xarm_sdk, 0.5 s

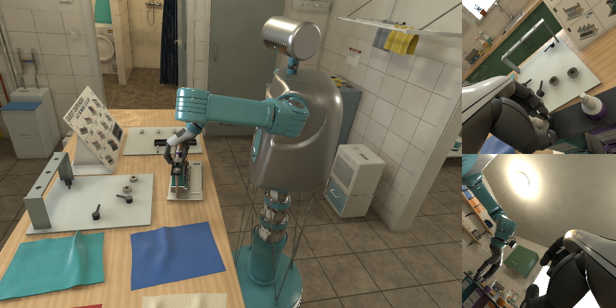R 332 -189 204, 40 84 -37, 16 33 93, 22, tips 17 21 106, 17 72 108, 6 44 74. L 431 146 149, -1 1 -100, -85 -52 0, 25, tips 17 -26 124, 24 -65 125, 5 -68 125. Base. Camera 143 1079 740, 7 -87 -49, -99 -13 8
right.set_servo_cartesian([332.0, -189.4, 204.3, 111.8, -0.1, 154.1])
right.set_gripper_position(196)
right.move_thumb(16.9, 20.9, 106.2)
right.move_index(16.7, 72.5, 108.0)
right.move_middle(6.3, 43.7, 74.1)
left.set_servo_cartesian([431.1, 146.0, 148.9, 179.8, 0.6, -58.4])
left.set_gripper_position(223)
left.move_thumb(17.2, -26.0, 123.9)
left.move_index(23.8, -64.6, 124.6)
left.move_middle(5.5, -67.6, 125.0)
base.move(0.0, 0.0, 0.0)

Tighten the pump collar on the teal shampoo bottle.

right.set_servo_cartesian([332.1, -189.4, 203.9, 111.8, -0.1, 154.1])
right.set_gripper_position(197)
right.move_thumb(16.8, 20.9, 106.2)
right.move_index(16.7, 72.5, 107.9)
right.move_middle(6.3, 43.7, 74.2)
left.set_servo_cartesian([430.1, 145.1, 148.9, 179.6, 0.0, -106.0])
left.set_gripper_position(83)
left.move_thumb(16.1, -47.0, 117.9)
left.move_index(22.8, -56.1, 122.7)
left.move_middle(5.6, -56.1, 121.5)
base.move(0.1, 0.1, 0.0)
